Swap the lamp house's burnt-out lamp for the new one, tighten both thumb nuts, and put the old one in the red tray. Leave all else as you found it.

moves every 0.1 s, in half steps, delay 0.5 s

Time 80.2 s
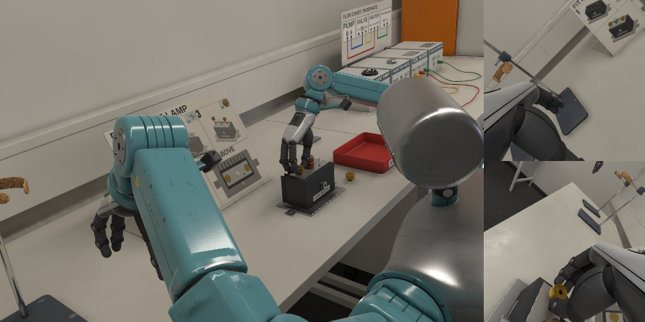C522 R524622531500600500422500438018t515530624i524563625m506563625e605597542 L456592396500600500577500436096t515512623i521394624m504394625e504578323

R500498498502610500500m500500501
R498498498500612500500m500500501e442440466
R498498500500612502500i500499500m500501501
R498498500502612500500t500501500m500499500e415450453
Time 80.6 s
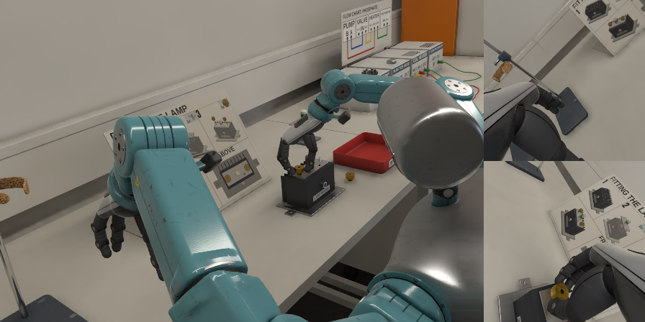C522 R524623531501600500401501511023t515528624i524566625m506566625e617591541 L456592396500600500577500436096t515512623i521394624m504394625e504578323

R500500500502610498500t501514496i499493498m500493497
R500500498500546498500t499500500i500499500m500499500
R500502500500458500500t500504500i500498500m500498500
R502500500500404500500t503518494i499491497m500491496e578526538
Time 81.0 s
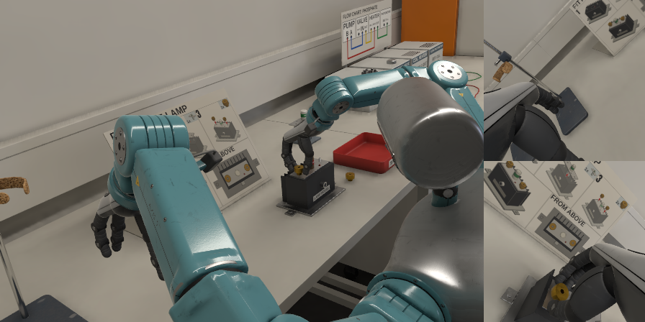C522 R524623530500600499440501580024t515527624i524566625m506566625e610580535 L456592396500600500577500436096t515512623i521394624m504394625e504578323

R502500500500390500500t504532486i498484494m499484493
R500500500500388500500
R500500500500388500500t502528488i497485495
R500498502500390500500t502525490i497487496m501488495e539552525
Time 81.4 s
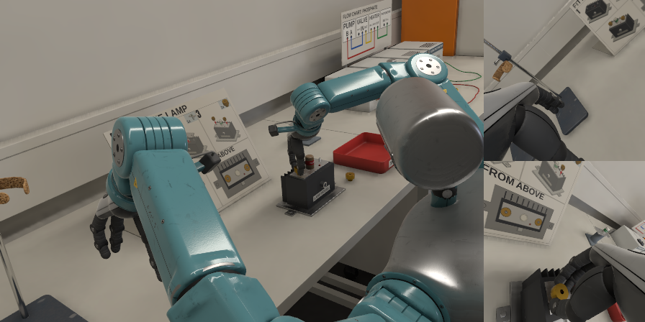C522 R524622530500600500484500599020t515530624i524565625m506565625e596573528 L456592395500600500577500436096t515512623i521394624m504394625e504578323

R500498502498392500500t501522492i497489497m501489496
R500500502498392500500t500517494i498491497m501492497
R498500502498394500500t500512496i499493498m500494498
R498500500500392500500t499507498i499496499m500496499e449524506
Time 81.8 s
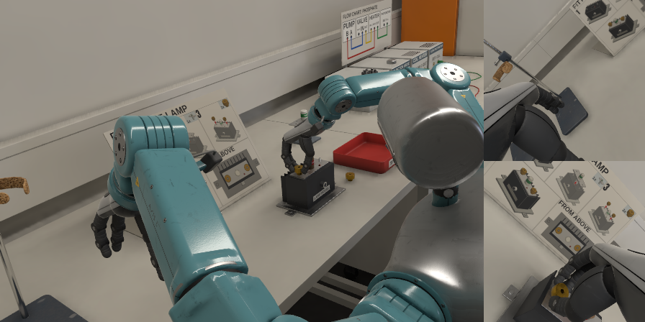C522 R524623530500600500418500557015t516533623i525563624m505563624e612582536 L456592396500600500577500436096t515512623i521394624m504394625e504578323

R498500500500390500500t499505499i499497499m500497499
R498500498500438502500t500503500i499499500m500498500
R498502498500526500500t500501500i500499500m500499500
R500500498500586498500t500501499i500501500m500502500e561480500
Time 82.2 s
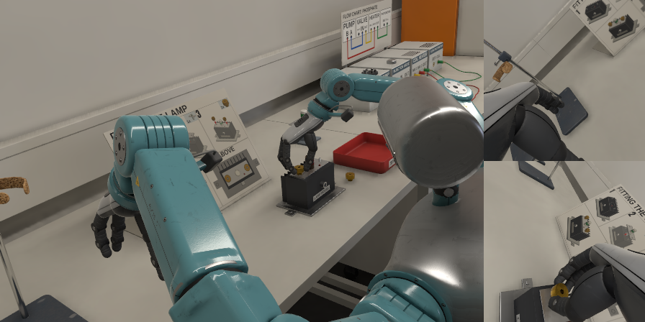C522 R524622531501600500402501481016t516532624i524563625m506564625e617592541 L456592396500600500577500436096t515512623i521394624m504394625e504577323

R502500498500604500500t500500499i500502500m500502500
R500500498500606500500t501499500i500503500m500503500
R500502500500606500500t501498500i500503500m500503500e522454483
R500500500500608502500t500499500i501500500m500501499
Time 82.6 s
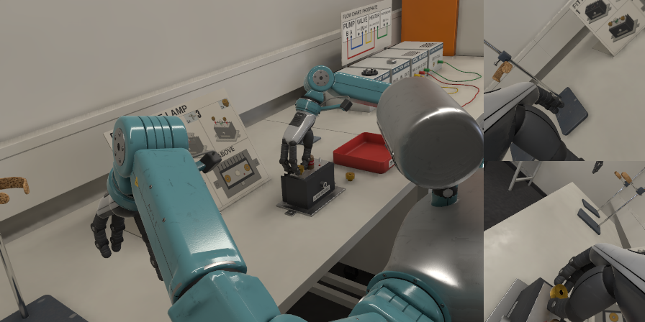C522 R524622530499600500425500434019t516529624i524563625m506563625e606597542 L456592396500600500577500436096t515512623i521394624m504394625e504578323

R500498498500610502500i500499500m500499500
R498496498500612502500t499500500i500499500
R498500500500612500500t499499500i499501500m501500500e430442461
R500500500500612500500t499503500i500497500m501497500
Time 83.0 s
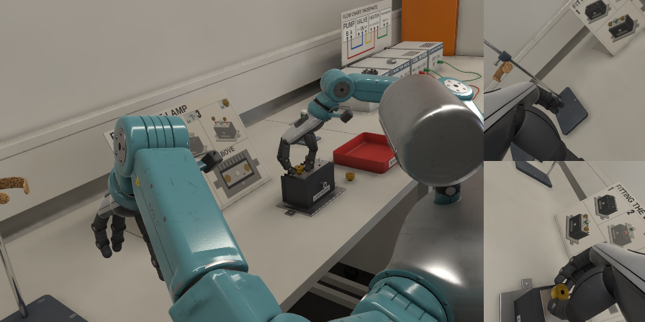C522 R524623530501600500400501503023t516528624i524566625m506566625e617592541 L456592396500600500577500436096t515512623i521394624m504394625e504577322

R500500500500612498500t500508498i499496499m500496499
R500500500500578498500t502525491i498487496m499488495
R500500498500494498500t505535484i497482493m499484492e504496499
R502500500500422500500t506532486i498484494m499486493e563518530
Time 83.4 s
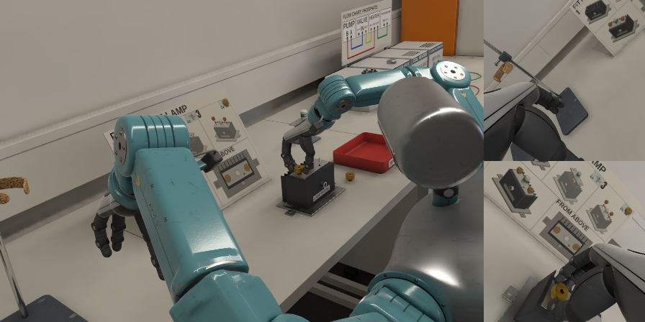C522 R524622530500600500426500568023t516528624i524566625m506567625e612580536 L456592396500600500577500436096t515512623i521394624m504394625e504578323

R502500500500392500500i498483494m500486494
R500500500500388500500t504529488i497484495m500487495
R500500500500388500500t503525490i497487496m500489496e568556537
R500500500498388500500t503521493i497489497m500491497
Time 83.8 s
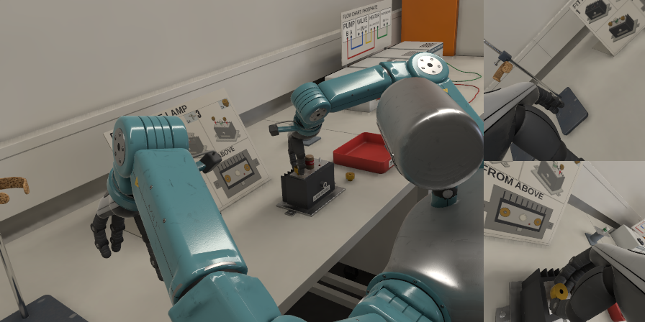C522 R524622530500600500489500599016t514532623i524563625m506563624e597572527 L456592395500600500577500436096t515512623i521394624m504394625e504578323

R500500500498390500500t502515496i498492498m500494498
R498500500500392500500t502508498i499495498m500497499
R498500500500394500500t502505499i500496499m500498500
R500500500500394500500t502503499i500498499m501500500e459528507
